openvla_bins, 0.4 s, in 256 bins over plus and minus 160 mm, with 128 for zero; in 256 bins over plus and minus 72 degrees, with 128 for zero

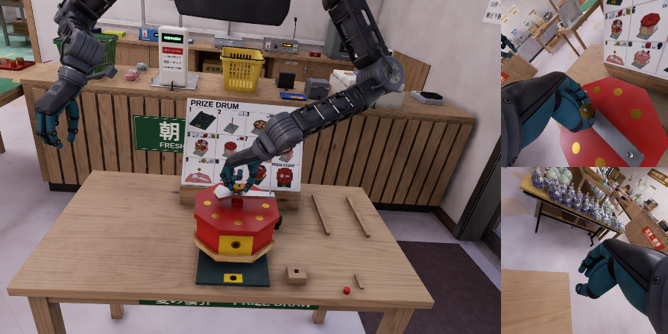R -450 -66 820, -10 88 47, -44 38 -81, 22, tips 15 29 124, 24 66 126, 7 65 125, -10 41 66. L -31 54 957, -10 88 46, 94 23 -25, 24, tips 16 -28 124, 24 -67 126, 6 -66 125, -10 -41 58. Base. Camera 1516, 10 -88 -47

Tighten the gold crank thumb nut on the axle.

128 128 128 128 128 128 58 128 128 128 128 128 128 128 128 128 128 128 128 128 128 127 119 200 166 25 128 129 128 128 129 128 128 128 128 128 127 127 128 128 128
